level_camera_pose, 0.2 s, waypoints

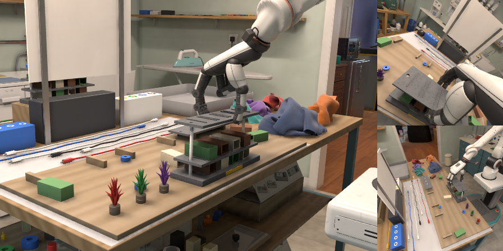R 88 223 1095, 0 100 0, -80 0 60, 79, tips 22 17 177, 33 117 178, 9 117 178, -15 60 79, -31 59 72. Base. Camera 1233, 1 23 97, 100 -3 0
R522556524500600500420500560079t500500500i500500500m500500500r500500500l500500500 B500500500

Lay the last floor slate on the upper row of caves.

R522556523500600500420500560064t500525497i499488499m500488498l501500500
